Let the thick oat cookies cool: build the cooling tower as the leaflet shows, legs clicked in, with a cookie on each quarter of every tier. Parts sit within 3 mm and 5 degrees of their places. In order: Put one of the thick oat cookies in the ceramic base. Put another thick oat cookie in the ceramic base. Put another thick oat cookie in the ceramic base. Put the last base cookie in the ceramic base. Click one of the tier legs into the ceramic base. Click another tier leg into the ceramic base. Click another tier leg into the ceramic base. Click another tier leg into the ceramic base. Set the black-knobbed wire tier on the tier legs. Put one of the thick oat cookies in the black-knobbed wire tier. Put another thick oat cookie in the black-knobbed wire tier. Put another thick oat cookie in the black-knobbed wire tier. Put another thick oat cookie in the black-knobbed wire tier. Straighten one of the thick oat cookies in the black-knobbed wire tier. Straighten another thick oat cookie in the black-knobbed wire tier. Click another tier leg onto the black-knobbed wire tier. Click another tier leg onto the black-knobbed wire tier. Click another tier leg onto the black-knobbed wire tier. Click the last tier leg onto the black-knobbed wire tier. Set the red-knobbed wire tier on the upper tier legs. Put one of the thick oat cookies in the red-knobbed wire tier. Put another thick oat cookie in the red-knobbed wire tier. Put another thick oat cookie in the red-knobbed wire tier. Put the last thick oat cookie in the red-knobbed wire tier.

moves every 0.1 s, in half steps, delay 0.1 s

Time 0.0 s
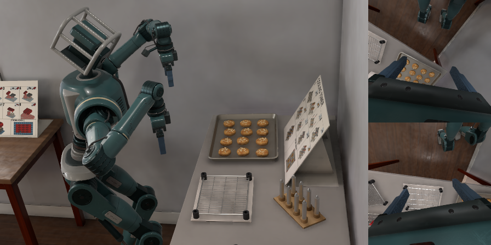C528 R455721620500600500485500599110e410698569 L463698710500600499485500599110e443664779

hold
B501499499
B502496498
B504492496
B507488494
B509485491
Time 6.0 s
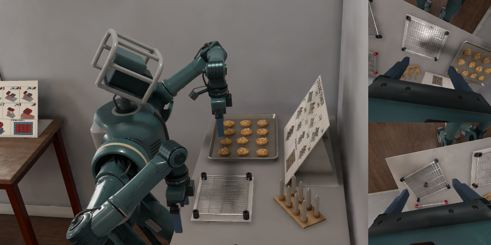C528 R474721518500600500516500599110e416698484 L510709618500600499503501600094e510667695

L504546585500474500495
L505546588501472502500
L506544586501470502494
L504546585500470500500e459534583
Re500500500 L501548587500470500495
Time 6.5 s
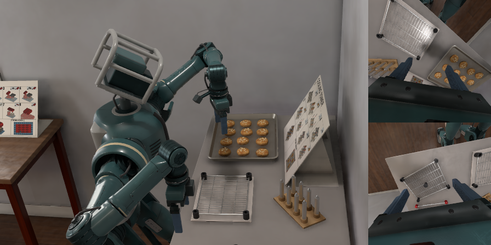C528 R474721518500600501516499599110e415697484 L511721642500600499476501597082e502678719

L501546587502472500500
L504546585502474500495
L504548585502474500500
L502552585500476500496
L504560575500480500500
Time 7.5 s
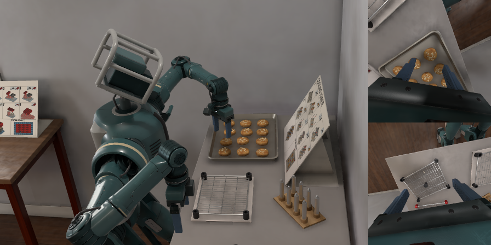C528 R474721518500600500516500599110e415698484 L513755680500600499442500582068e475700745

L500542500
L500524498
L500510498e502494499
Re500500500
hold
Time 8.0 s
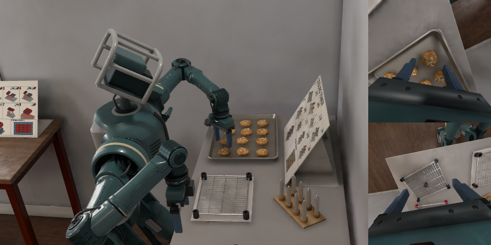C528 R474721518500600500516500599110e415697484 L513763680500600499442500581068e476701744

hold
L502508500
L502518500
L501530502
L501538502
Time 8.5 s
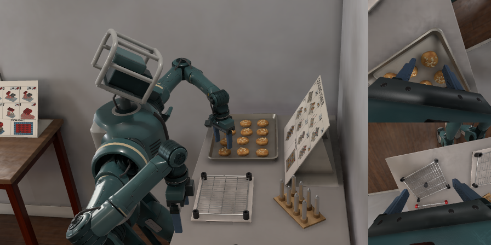C528 R474721518500600500516500599110e415698484 L513766680500600499442500581068e476702744

L501538502
L502534500
L500524498
L500514500
L500506500
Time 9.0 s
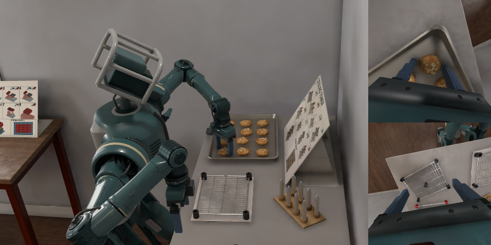C528 R474721518500600500516500599110e415698484 L513775680500600499442500581068e477703744

hold
hold
L500498500500500500497
L500500500500500500496
L500500500500500500509
L500500500500500500497
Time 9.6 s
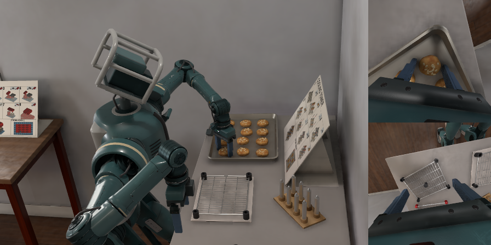C528 R474721518500600500516500599110e415698484 L513775680500600499442500581064e477703744

L500500500500500500497
hold
hold
L500500500500500500496
hold
L500500500500500500497
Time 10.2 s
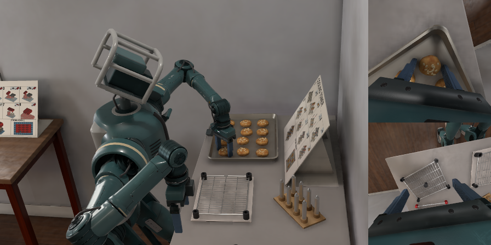C528 R474721518500600500516500599110e415698484 L513775680500600499442500581063e477703744

hold
L500500500500500500497
hold
L500500500500500500497
hold
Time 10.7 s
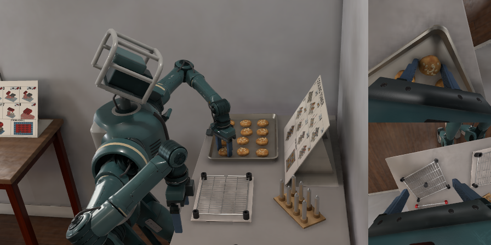C528 R474721518500600500516500599110e415698484 L513775680500600499442500581054e477703744

L500500500500500500497
hold
hold
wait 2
L500486500
L500470498
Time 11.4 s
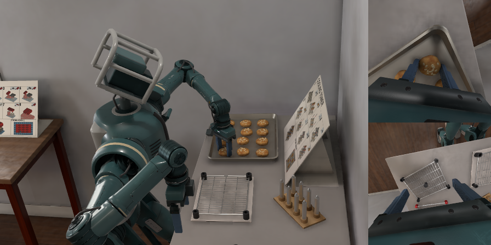C528 R474721518500600500516500599110e415698484 L513774680500600499442500581052e477703744

L501446496
L502428490
L500428465e529472484
L499444438
L501468420
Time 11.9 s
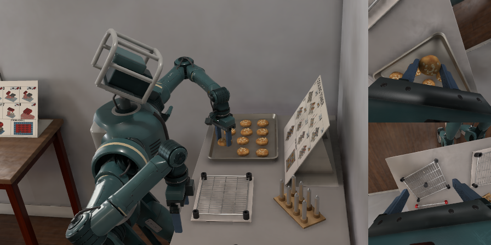C528 R474721518500600500516500599110e415698484 L514758672500600499442501581052e483698741

L504488410
L505498406
L505502404e579480423
Re502502500 L505502404
L505500404
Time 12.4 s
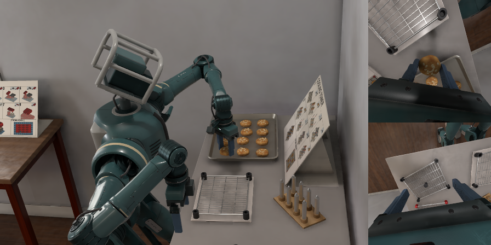C528 R474721518500600500516500599110e416699483 L515756647500600500442500581052e505692720

L504500408
L506504411
L504502408
L500500407
L500500407e527494408
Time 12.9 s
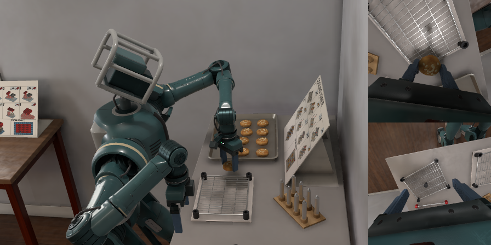C528 R474721518500600500516500599110e415698484 L515757621500600500442500581052e518691695

Re500502500 L502500408
L503500406
L502502408
L503512414
L502526424
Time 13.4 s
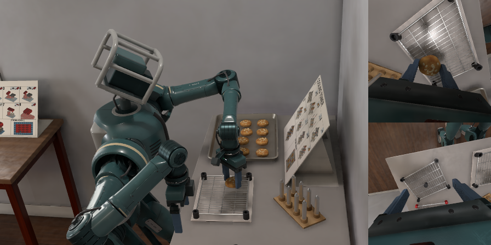C528 R474721518500600500516500599110e416698484 L516758596499600500442500581052e521692670

L500540451
L501548478
L501540494
L502524499
L502512500
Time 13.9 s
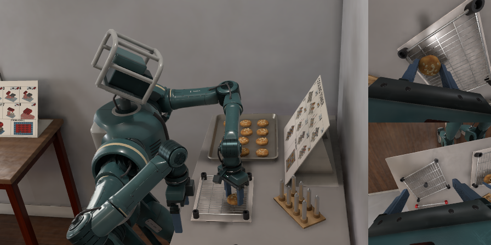C528 R474721518500600500516500599110e416698484 L516768589500600500442500581052e521698662

hold
hold
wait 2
L500502502
L500506502
L500506500
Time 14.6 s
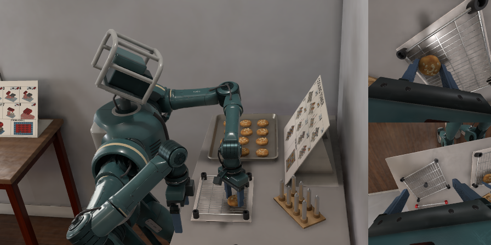C528 R474721518500600500516500599110e416698484 L516769589500600499442500581052e521698662

L500506500
L500506500
L500504500
L500504500
L500506500
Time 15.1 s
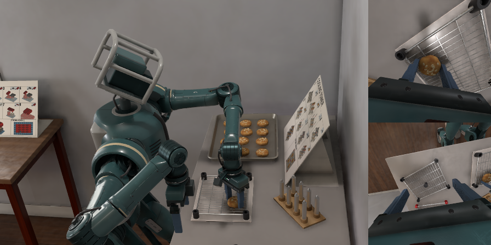C528 R474721518500600500516500599110e416698484 L516770589500600499442500581052e521699662

L500500500
hold
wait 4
L500500500500500500516
L500500502
hold
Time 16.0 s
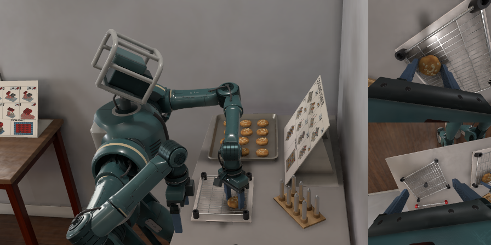C528 R474721518500600500516500599110e416698484 L516770589500600499442500581066e521699662

hold
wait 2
L500486500
L501470502
L502448509
L503432521
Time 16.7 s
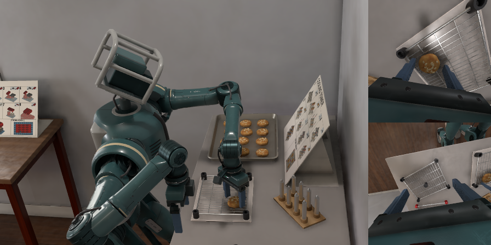C528 R474721518500600500516500599110e416698484 L516766590500600499442500581068e521696664

L508444549
L516466576
L517484589
L517496591
L517502589
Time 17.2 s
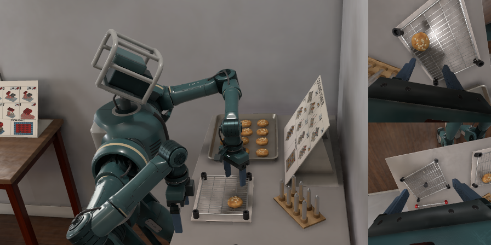C528 R474721518500600500516500599110e416698484 L519755607500600499442501581068e520691685

L517504589
L517502591e475498584
Re500500500 L514500592
L515500590
L517504591
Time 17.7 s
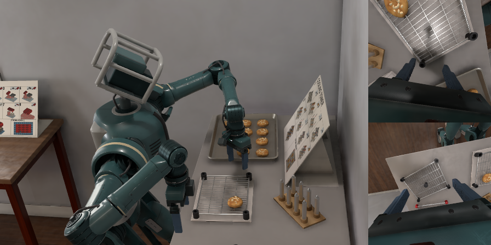C528 R474721518500600500516499599110e416698484 L524755632500600499442501581068e513692709

L517504591
L516506593
L517504591
L515502588e446504559
L515504588
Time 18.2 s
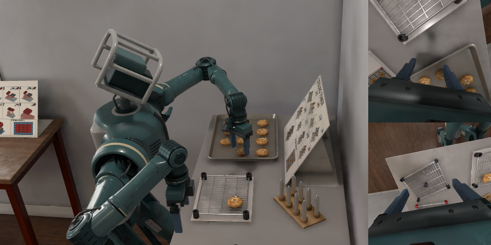C528 R474721518500600500516500599110e416698484 L529756657500600499442501581068e499695728

L516510584
L513532571
L507550553
L505558530
L504558509
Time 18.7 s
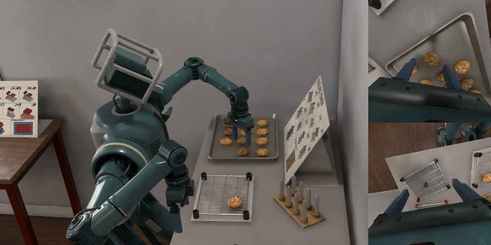C528 R474721518500600500516500599110e415698484 L532764676500600499442501581068e489700737

L500550500
L500538500
L500524500
L500514500
L500506500
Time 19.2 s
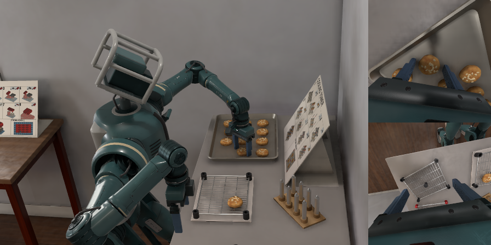C528 R474721518500600500516500599110e415698484 L532775677500600499442500581068e490703736

hold
hold
L500500500500500500497
L500500500500500500509
L500500500500500500497
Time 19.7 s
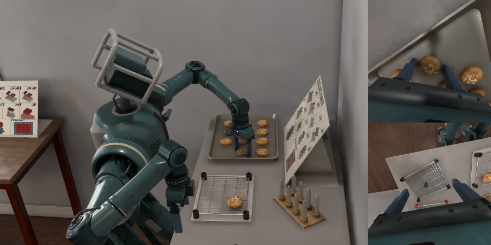C528 R474721518500600500516500599110e415698484 L532776677500600499442500581067e490703736

hold
L500500500500500500497
hold
L500500500500500500497
hold
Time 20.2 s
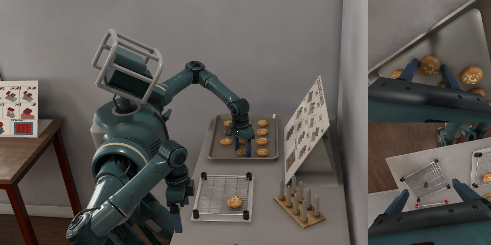C528 R474721518500600500516500599110e415698484 L532776677500600499442500581056e490703736

L500500500500500500497
hold
L500500500500500500497
hold
hold
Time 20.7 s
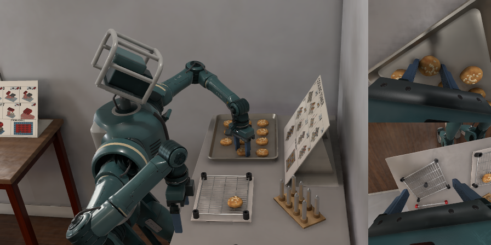C528 R474721518500600500516500599110e415698484 L532776677500600499442500581052e490703736

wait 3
L498490500
L499476498
L498456500
L497442497e495478503
Re502502500 L490434481
L481438460
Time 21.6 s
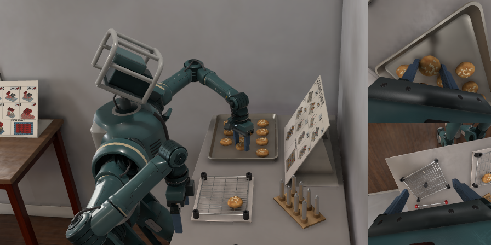C528 R474721518500600500516500599110e415697484 L531765676500600499442501581052e489699737

L472458438
L466480422e545480462
Re500500500 L463492415
L463496415
L463498417
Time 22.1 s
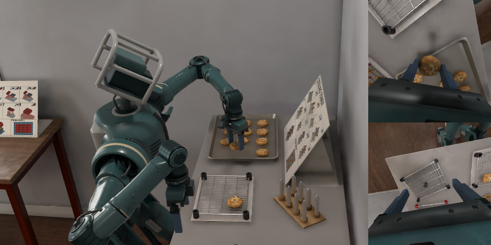C528 R474721518500600500516500599110e416698484 L523757657500600500442500581052e501694726

L464502419
L463500415
L460498412
L459498414e543486416
L461500416
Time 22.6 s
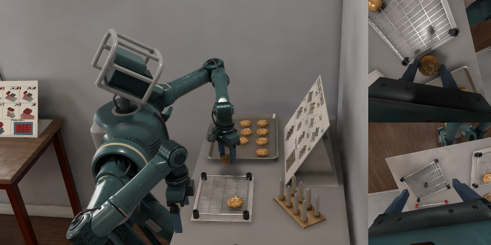C528 R474721518500600500516500599110e416698484 L512757633500600500442500581052e514692705

L462500419
L460498418
L460500418
L462502419
L464504419e507494407
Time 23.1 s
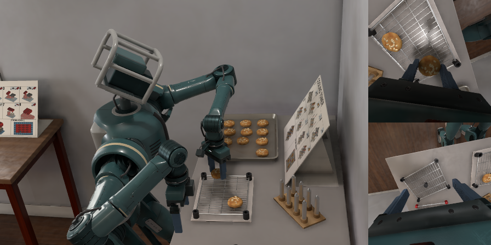C528 R474721518500600500516500599110e416699483 L501757611500600500442500581052e521691680

L465508423
L473518436
L481532452
L490540473
L495542486
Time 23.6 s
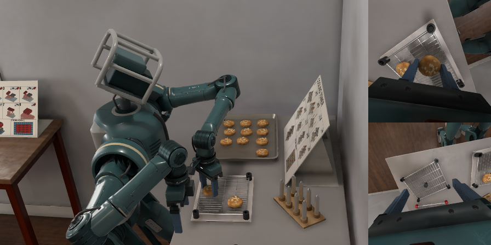C528 R474721518500600500516500599110e415698484 L494762593500600500442500581052e521694661

L499538496
L498530500
L500520500
L502510500
L502504500
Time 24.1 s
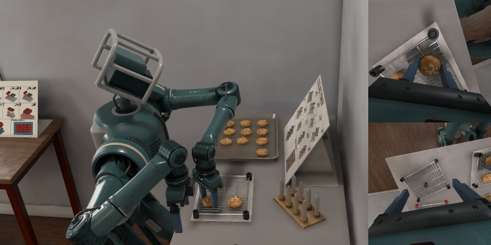C528 R474721518500600500516500599110e415698484 L493770592500600499442500581052e521698660

hold
hold
L500502500500500500516
hold
hold
hold
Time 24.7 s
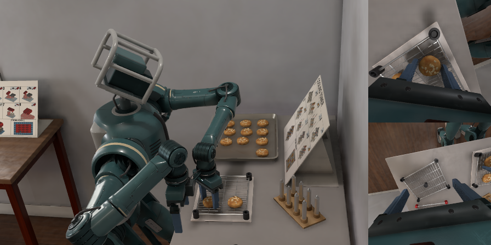C528 R474721518500600500516500599110e415698484 L494770592500600499442501581067e521698660

hold
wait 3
L500488502
L500470502
L505444505
L511430515
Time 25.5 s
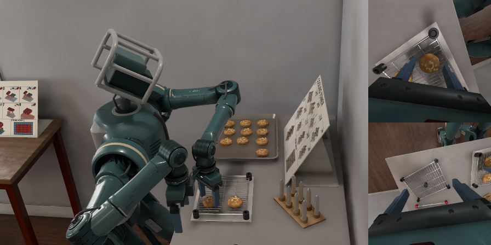C528 R474721518500600500516500599110e415698484 L494764593500600499442500581068e521694662

L528444538
L543466560
L552486573
L554498575
L554504575
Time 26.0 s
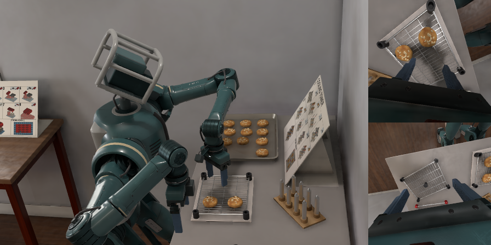C528 R474721518500600500516500599110e415698484 L505755609500600499442501581068e521691682

L556504576e484500583
L556500576
L554496573
L552498573
L555502571
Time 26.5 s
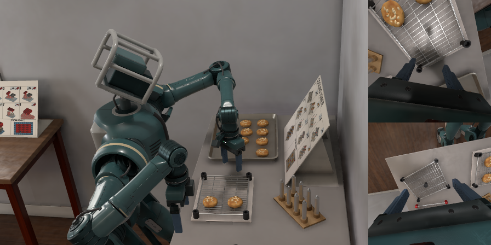C528 R474721518500600500516500599110e416699483 L520755629500600499442501581068e515692704

L555504571
L554504575
L552502573
L555502571
L555502571e475500535
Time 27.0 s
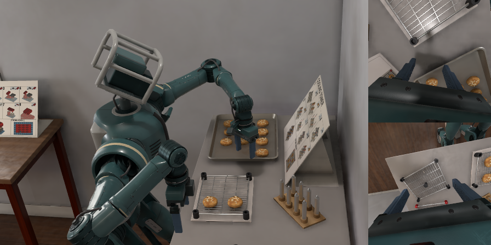C528 R474721518500600500516500599110e416699483 L536756649500600499442501581068e507695719

Re498496501 L556504574
L556504576
L552510573
L544530556
L531554541
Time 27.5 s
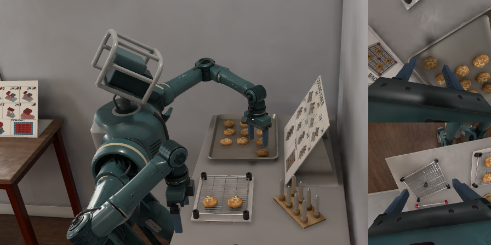C528 R474721518500600500516500599110e416698484 L550760668499600499442501581068e502698725

L517560523
L506558510
L500548502
L500538500
L500524500
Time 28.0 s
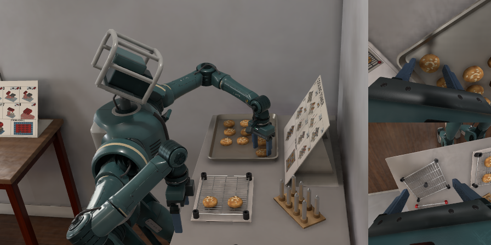C528 R474721518500600500516500599110e416698484 L552774671500600499442500581068e502703725

L500514500e502498499
hold
hold
hold
L500500500500500500497
L500500500500500500509
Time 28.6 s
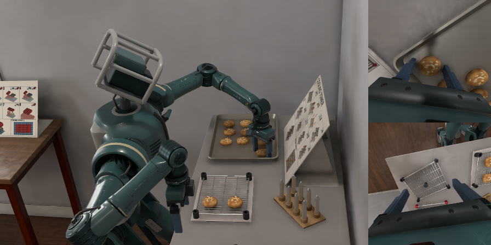C528 R474721518500600500516500599110e415698484 L552776671500600499442500581068e503703725

L500500500500500500497
hold
hold
L500500500500500500497
hold
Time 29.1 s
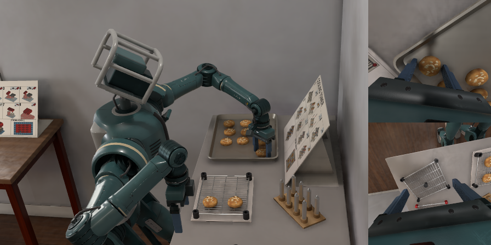C528 R474721518500600500516500599110e415698484 L552776671500600499442500581059e503703725

L500500500500500500497
hold
L500500500500500500497
hold
L500500500500500500497
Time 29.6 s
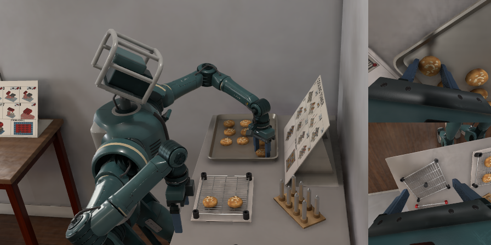C528 R474721518500600500516500599110e415698484 L552776671500600499442500581053e503703725

hold
hold
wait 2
L500490498500500500496
L500476498500500500509
L500454500
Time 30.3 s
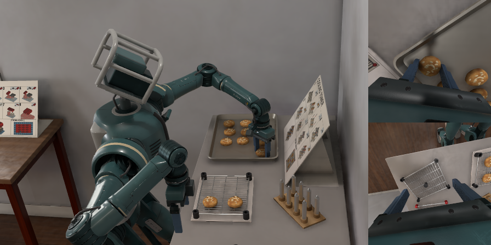C528 R474721518500600500516500599110e415698484 L552774671500600499442501581052e502702725

L496436499
L488428483
L477432461
L467456440
L459482424e524484471
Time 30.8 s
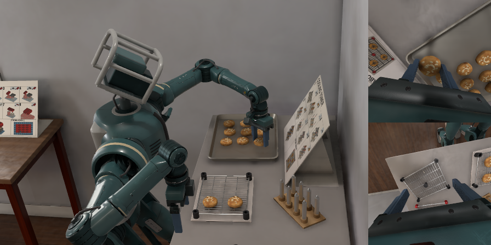C528 R474721518500600500516500599110e415698484 L549757666500600499442501581052e503696724

Re502504499 L454496419
L452500420
L452500420
L452498418
L452498418e530488444
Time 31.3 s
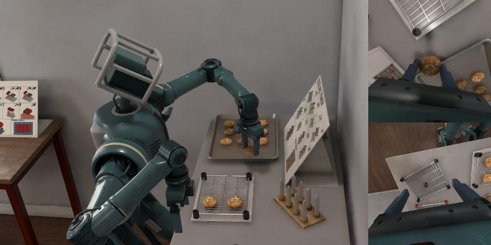C528 R474721518500600500516500599110e416698484 L536756644500600500442500581052e511694712

Re500500500 L452500418
L455500423
L458504428
L464520436
L474534448
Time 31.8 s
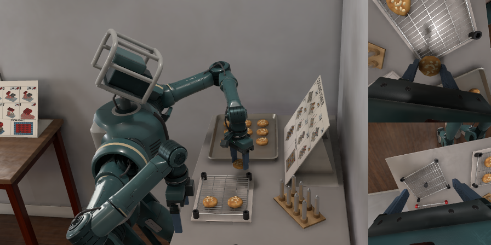C528 R474721518500600500516500599110e416698484 L523757622500600500442500581052e518693695

L485542469
L493542488
L497538497
L500530498
L500520498
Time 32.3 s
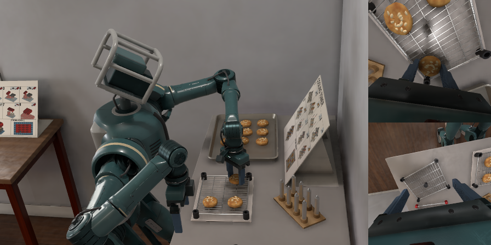C528 R474721518500600500516500599110e416698484 L520768617500600499442500581052e520699690

L500512500
hold
hold
hold
L500500500500500500516
